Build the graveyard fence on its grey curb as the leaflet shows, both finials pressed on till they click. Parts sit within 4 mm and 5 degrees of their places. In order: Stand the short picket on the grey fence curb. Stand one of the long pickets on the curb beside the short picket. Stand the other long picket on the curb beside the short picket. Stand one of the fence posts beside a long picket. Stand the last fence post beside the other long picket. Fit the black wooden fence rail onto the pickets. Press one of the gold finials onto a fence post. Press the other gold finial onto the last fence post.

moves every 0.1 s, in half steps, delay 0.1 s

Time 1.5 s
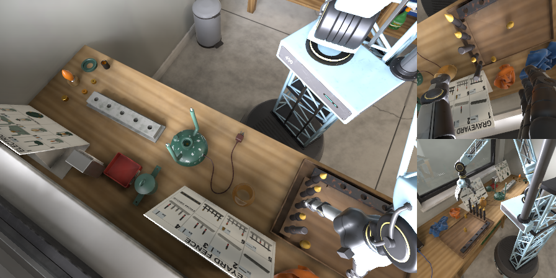C569 R569664247500600500556500417152t500408676i530590678m500590678r470590678e566523337

hold
B500500498
B500500492
B500500483
B500500474
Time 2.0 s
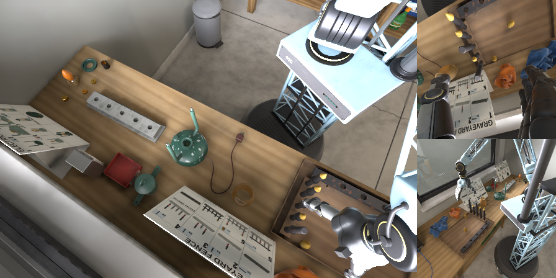C569 R567664247500600500554500416152t500408676i530590678m500590678r470590678e566523338

R498500502 B500500466
R498500502 B500500458
B500500451
B500500444
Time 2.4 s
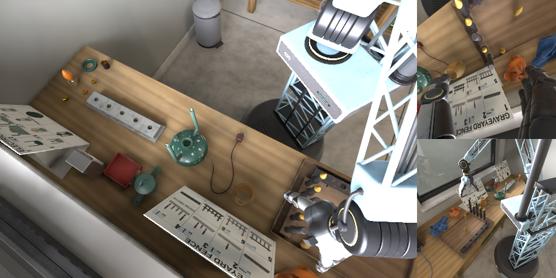C569 R551664252500600500545501411152t500408676i530590678m500590678r470590678e560523341

R498498502 B500500438
B500500433
R498500502 B500500428
B500500424
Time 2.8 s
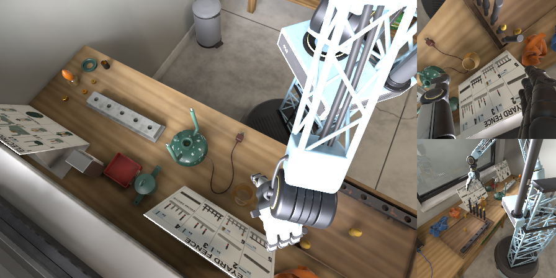C569 R524664264500600500528500404152t500408676i530590678m500590678r470590678e550523350

B500500421
B500500420
B500500419
B500500419
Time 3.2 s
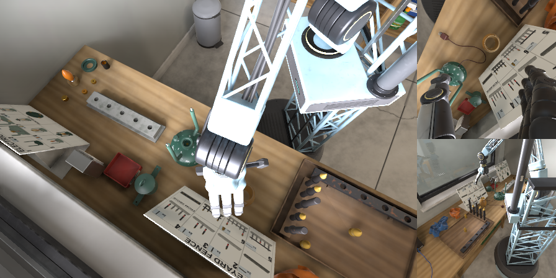C569 R495664286500600500506500400152t500408676i530590678m500590678r470590678e539523363

B500500419
B500500421
B500500424
B500500428
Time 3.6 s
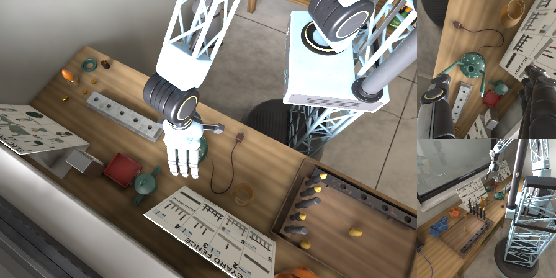C569 R470664314500600500482500402152t500408676i530590678m500590678r470590678e532523379

B500500433
B500500438
B500500444
B500500451
